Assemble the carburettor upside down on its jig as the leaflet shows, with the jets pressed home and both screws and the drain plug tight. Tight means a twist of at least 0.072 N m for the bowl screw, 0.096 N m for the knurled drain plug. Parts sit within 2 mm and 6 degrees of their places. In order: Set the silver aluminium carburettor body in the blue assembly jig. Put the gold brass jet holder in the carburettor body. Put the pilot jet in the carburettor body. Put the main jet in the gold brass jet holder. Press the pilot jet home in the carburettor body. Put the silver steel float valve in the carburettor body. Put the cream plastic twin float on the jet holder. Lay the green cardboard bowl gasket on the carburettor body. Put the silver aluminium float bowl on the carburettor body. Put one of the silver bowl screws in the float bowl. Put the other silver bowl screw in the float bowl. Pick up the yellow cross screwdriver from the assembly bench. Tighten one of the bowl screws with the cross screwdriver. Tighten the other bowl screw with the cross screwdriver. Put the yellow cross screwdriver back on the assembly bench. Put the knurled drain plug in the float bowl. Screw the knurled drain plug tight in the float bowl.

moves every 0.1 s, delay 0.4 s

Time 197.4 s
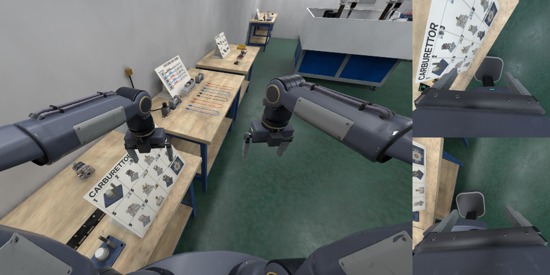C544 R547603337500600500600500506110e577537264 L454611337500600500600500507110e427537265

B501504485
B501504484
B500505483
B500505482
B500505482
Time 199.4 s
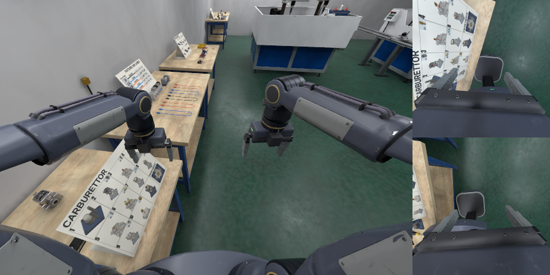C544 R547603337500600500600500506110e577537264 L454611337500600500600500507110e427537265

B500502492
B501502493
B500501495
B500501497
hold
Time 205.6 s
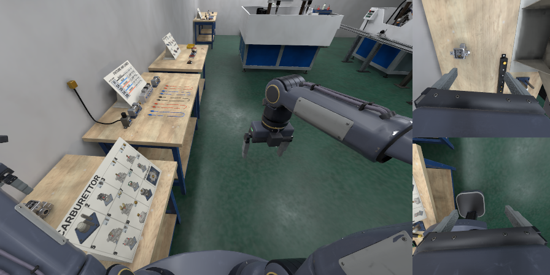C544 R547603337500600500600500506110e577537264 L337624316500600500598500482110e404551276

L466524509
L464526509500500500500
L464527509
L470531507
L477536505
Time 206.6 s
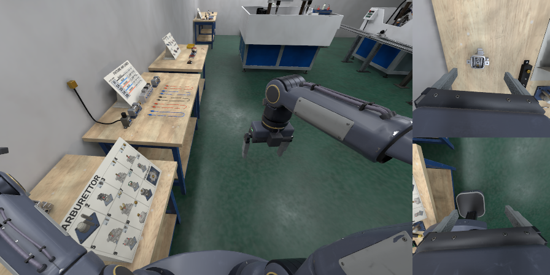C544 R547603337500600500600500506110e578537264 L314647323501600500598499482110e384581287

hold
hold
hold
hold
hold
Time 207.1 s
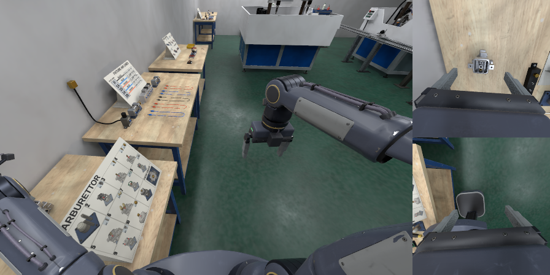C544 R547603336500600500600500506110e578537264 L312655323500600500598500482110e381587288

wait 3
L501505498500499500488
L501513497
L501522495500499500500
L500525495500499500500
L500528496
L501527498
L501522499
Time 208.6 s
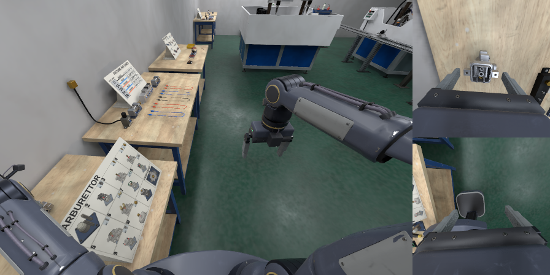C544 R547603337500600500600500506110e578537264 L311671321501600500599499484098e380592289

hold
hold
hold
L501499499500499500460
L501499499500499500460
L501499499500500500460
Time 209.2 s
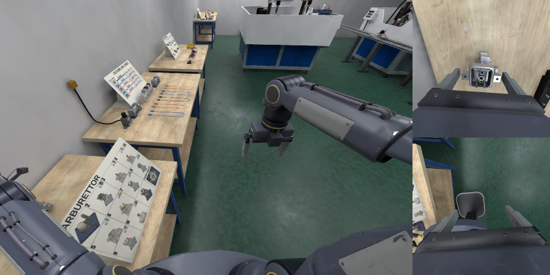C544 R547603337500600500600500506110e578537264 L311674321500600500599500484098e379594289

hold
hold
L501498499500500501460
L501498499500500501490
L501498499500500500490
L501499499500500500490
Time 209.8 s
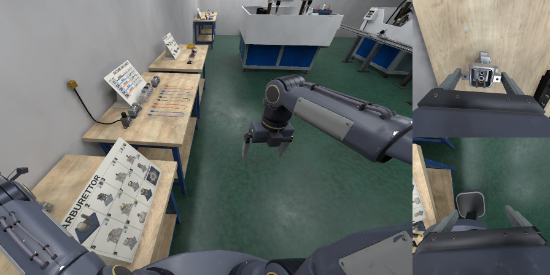C544 R547603337500600500600500506110e578537264 L311674321501600500599499484085e379594289

hold
hold
hold
hold
hold
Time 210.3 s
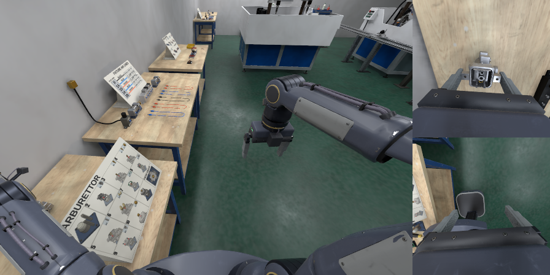C544 R547603337500600500600500506110e578537264 L311674321500600500599500484083e379594289

L501488499
L502476499
L503462497
L506456493e509474497
L509454487501499500500
L512461482500496500500
L513469479500492500500
L514479477500488499500
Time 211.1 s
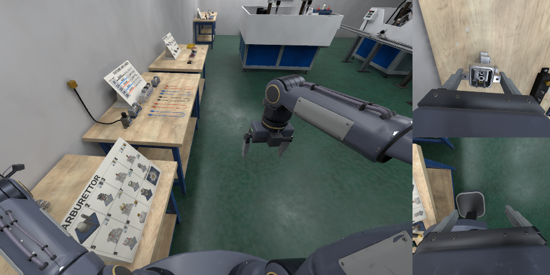C544 R547603336500600500600500506110e578537264 L312667321500600500599500484083e381589288

L514486475500486500500
L515489473500486500500
L516492473500486500500
L516493473500486500500
L516494472500486500500
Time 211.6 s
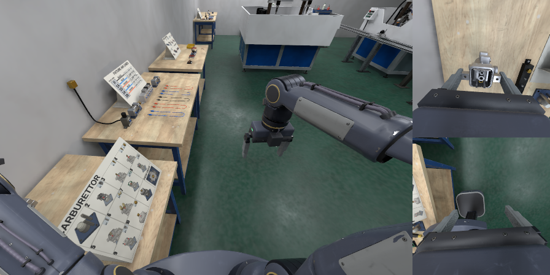C544 R547603336500600500600500506110e578537264 L317649313500600500600500495083e388572284

L515495472500486500500
L515495472500486499500
L515495473500486499500
L515495472500485500500
L515495473500486500500
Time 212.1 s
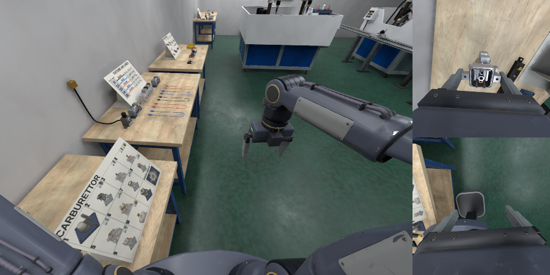C544 R547603337500600500600500506110e578537264 L324646299500600500598500520083e395559277

L515494473500486500500
L515494472500486500500
L515494472500486500500
L515494472500486500500
L516494473500486500500
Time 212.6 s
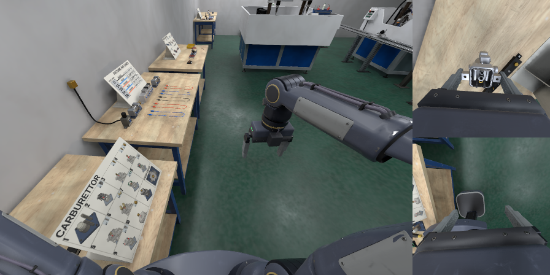C544 R547603337500600500600500506110e578537265 L332645285500600500590500544083e400551270

L516494473500486500500
L516494472500486500500
L515495473500486499500
L512495477500488499500
L509496482500491500500
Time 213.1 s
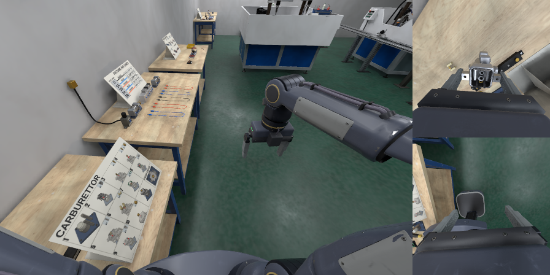C544 R547603337500600500600500506110e578537265 L339642272500600500576500565083e407545263

L507497488500494500500
L506498492500496500500
L503498495
hold
hold
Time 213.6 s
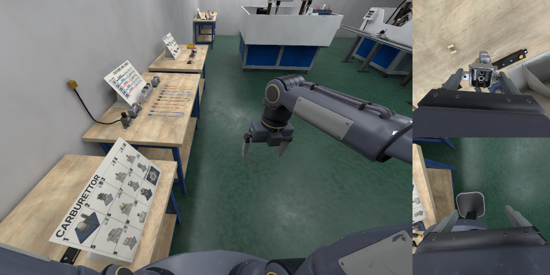C544 R547603337500600500600500506110e577537265 L345641260500600500560500580083e412541256

hold
L501498500
L501498502 B500500502
L501498505500501500500 B500499505
L501499508 B499499507
L501499510500502500500 B499498509
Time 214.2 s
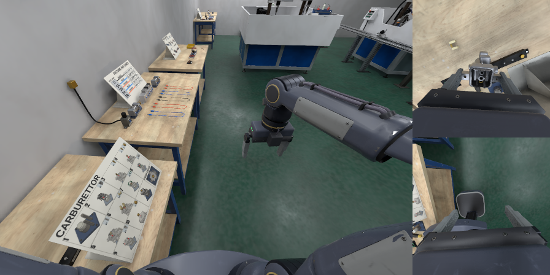C544 R547603337500600500600500506110e577537265 L346640258500600500557500582083e413540255

L501498511500502500500 B499498511
L501498514500503500500 B500498514
L502498518500504501500 B499498515
L501499519500504501500 B499497517
L502498521501504500500 B499497519
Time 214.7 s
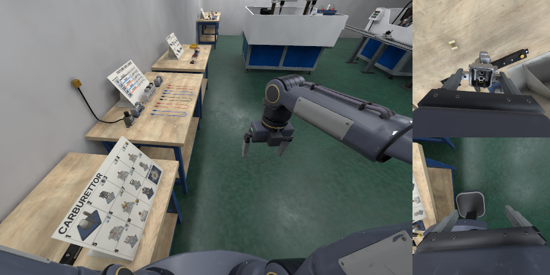C544 R547603337500600500600500506110e578537265 L346640262500600500559500581083e413541256

L503498521501504500500e499501510 B499497521
L503499524500504500500 B498497522
L504499525500504500500 B498496523
L504498525500505500500 B499496523
L505498526501505500500 B499496525
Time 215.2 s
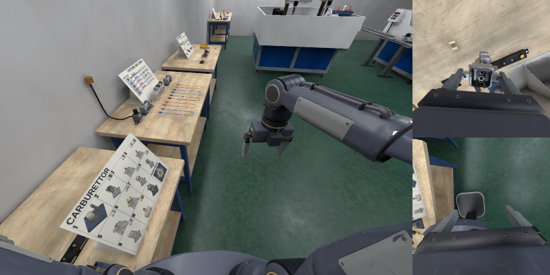C544 R547603337500600500600500506110e577537264 L347640272500600500564500577083e412541258

L506499528500505500500 B498496525
L506499527500505500500 B498496525
L507498526500505500500 B499496525
L507498526501505500500 B499496525
L507499526501505500500 B498496525
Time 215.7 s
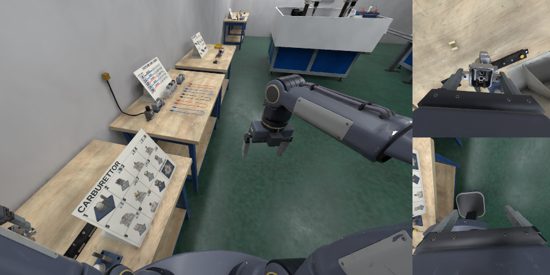C544 R547603337500600500600500506110e577537264 L348641285500600500570500572083e412542263

L507499524500505500500 B498496523
L507498523500504500500 B499496522
L508498523500504500500 B499497521
L508498521500504500500 B499497520
L507498518501504500500 B499497519
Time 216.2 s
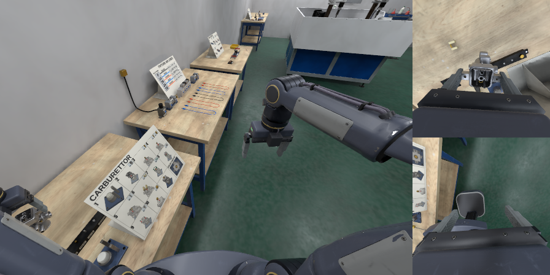C544 R547603337500600500600500506110e577537264 L351641299500600500576500565083e412543268

L507498516501503500500 B499497517
L507499515500503500500 B499498516
L505499513500503500500 B499498513
L504498510 B499498511
L504498508500502501500 B499499508
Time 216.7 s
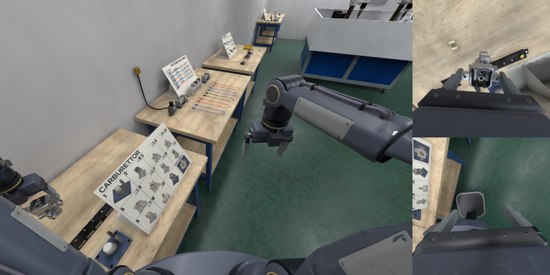C544 R547603337500600500600500506110e578537264 L355641310500600500580499559083e412544272

L504498505 B500499506
L502499503500501500500 B500499504
hold
L502498500 B500500501
L502498501 B500500502
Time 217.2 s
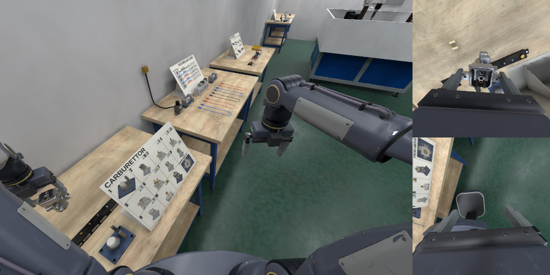C544 R547603337500600500600500506110e577537264 L357640317500600500583500556083e412545274

L504498504500501500500 B500500505
L505498506 B500500507
L506498508500502500500 B500500509
L507499509501502500500 B500500510
L508499511501503500500 B500501512
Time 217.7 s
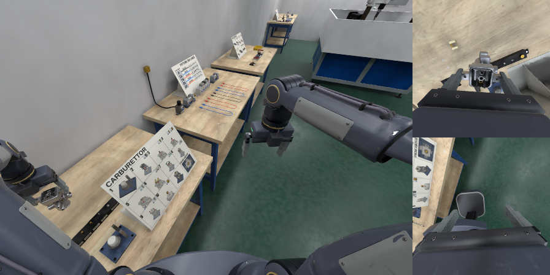C544 R547603337500600500600500506110e577537264 L357641318500600500583500556083e412546275

L510498513500503500500 B500501514
L510498515500503500500 B500500516
L512499516500504500500 B500500518
L514498517500504500500 B500500519
L514498518500504500500 B500500520
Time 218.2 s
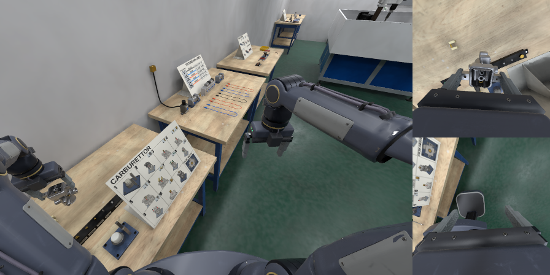C544 R547603337500600500600500506110e578537264 L361641323500600500585500552083e413546277

L515498518500504500500 B500500521
L516499519501504500500 B500500522
L517499520501505500500 B500500523
L518499521500505500500 B500500524
L520498521500505500500 B500501525
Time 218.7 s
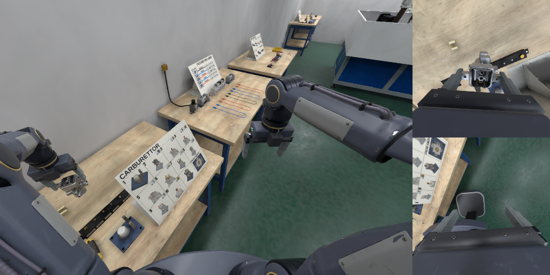C544 R547603337500600500600500506110e578537264 L367641332500600500589500546083e415547281

L520498521500505500500 B500501525
L520498520500505500500 B499500525
L520498520500505500500 B499500525
L521498520501505500500 B500500526
L521499520501505500500 B500500525
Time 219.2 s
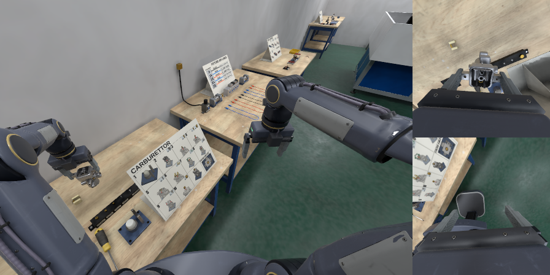C544 R547603336500600500600500506110e578537264 L376641343500600500592500539083e417548286

L521499520500505500500 B500500526
L522498518500505500500 B500500524
L521498517500505500500 B500500524
L521499516500505500500 B500500523
L520498515501504500500 B500500523
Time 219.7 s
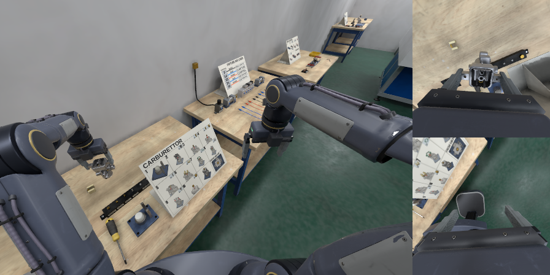C544 R547603336500600500600500506110e578537263 L386641354500600500595500530083e420550291

L520498514501504500500 B500500522
L519499513500504500500 B500501520
L518499512500504500500 B500501519
L516499512500504500500 B500500518
L515498510500503500500 B500500516
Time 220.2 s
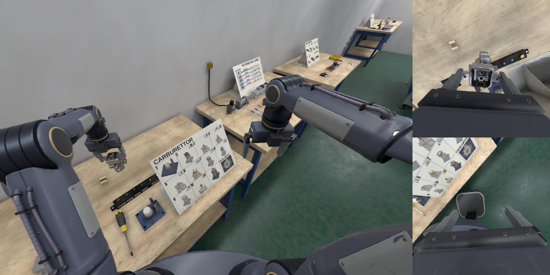C544 R547603336500600500600500506110e578537263 L397641363500600500598500522083e424552296

L514498508500503500500 B500500514
L512498507 B500500513
L510498506501502500500 B500500511
L510498505501502500500 B500500509
L507499503500502500500 B500500507
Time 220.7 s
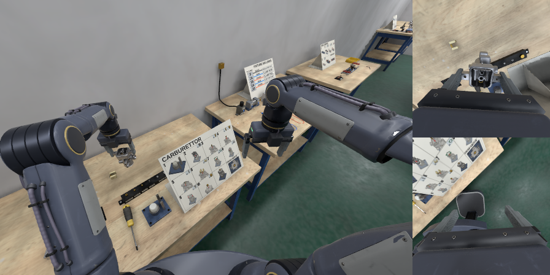C544 R547603336500600500600500506110e577537264 L405640370500600500599500516083e427554300

L505499502 B500500505
B500500503
L502498499
L501498499
hold
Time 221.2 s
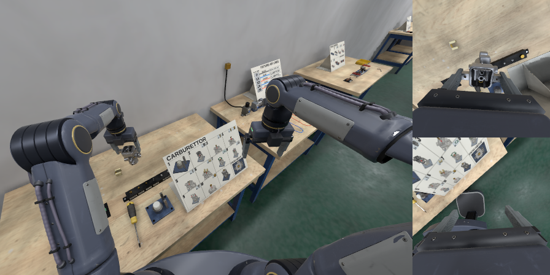C544 R547603336500600500600500506110e577537264 L409640373500600500599500512083e429555301

hold
L501499498
L505499492500497500500
L511499484500494500500
L517499476500490500500
L522499470500488500500
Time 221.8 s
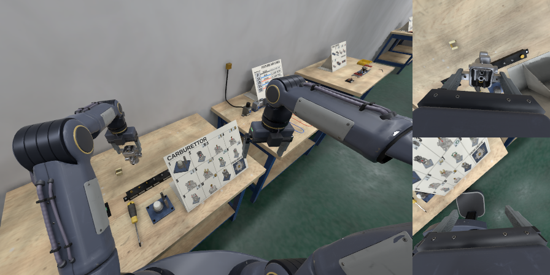C544 R547603336500600500600500506110e577537264 L410641373500600500599500512083e429555301

L524499467500486500500
L524499467500486500500
L524499467500486500500
L525500467500486500500
L524500468500487500500
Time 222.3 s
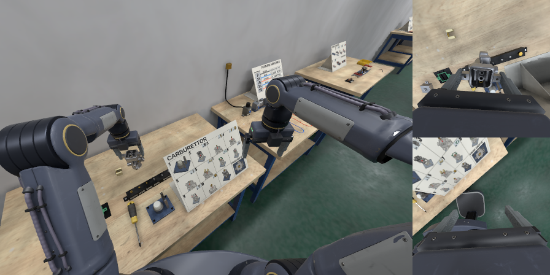C544 R547603336500600500600500506110e577537264 L416641365500600500597500525083e431549295

L523500468499487499500
L519499473499489499500
L514499479500491500500
L510499486500494500500
L506499490500497500500
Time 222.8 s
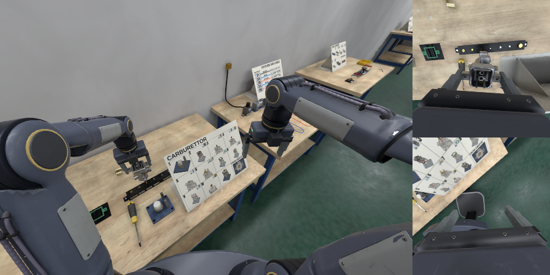C544 R547603336500600500600500506110e577537264 L429642349499600501588500548083e435541282

L503499495500498500500
hold
hold
hold
hold
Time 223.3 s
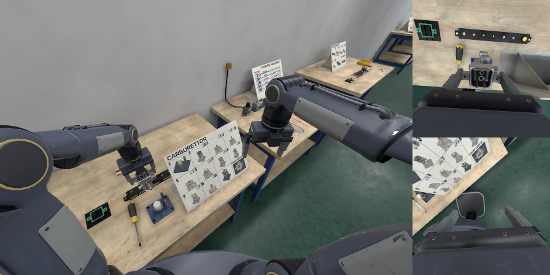C544 R547603337500600500600500506110e577537264 L436642339500600500580500560083e436538275

hold
hold
L499499498
hold
L499499499
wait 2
L504501493
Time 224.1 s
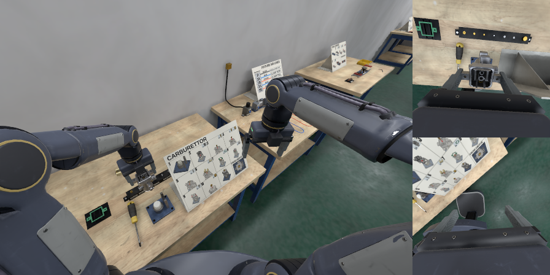C544 R547603336500600500600500506110e577537264 L436642339500600500580500560083e436538275

L509504486
L515507478
L518510474
L517516476
L513522481
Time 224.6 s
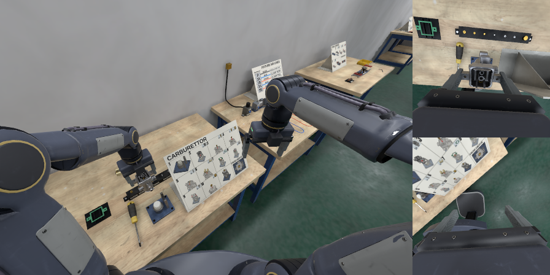C544 R547603336500600500600500506110e577537264 L437643337500600500580500560083e436537274

L507523490
L503520496
L500513499
L500508498
L500503499
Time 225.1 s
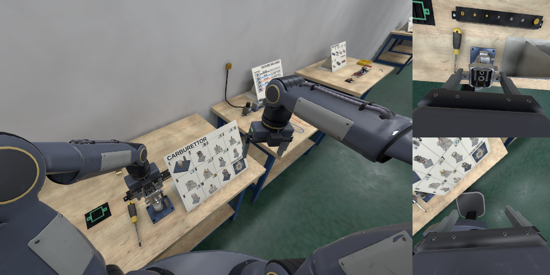C544 R547603337500600500600500506110e577537265 L444651327500600500580500560083e437536272

hold
hold
hold
hold
L500500499
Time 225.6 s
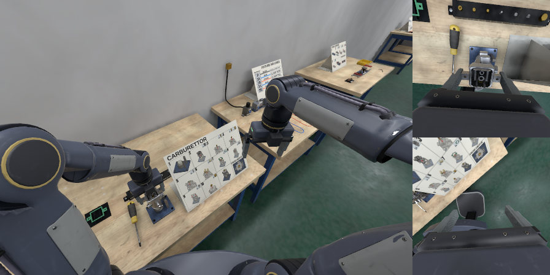C544 R547603337500600500600500506110e577537264 L444657327500600500580500560083e439538277

L500503499
L501505499
L500506500
L500507499
L500507499
L500507499
L500507499
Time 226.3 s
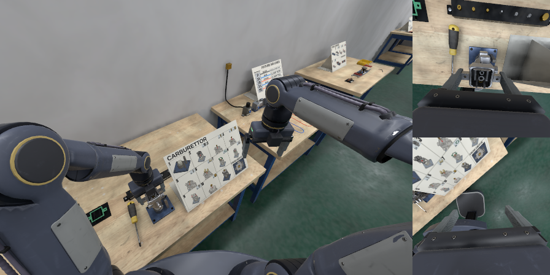C544 R547603337500600500600500506110e577537264 L445659327500600500580500560083e440538278

L500506499
L500504499
hold
L500500498
hold
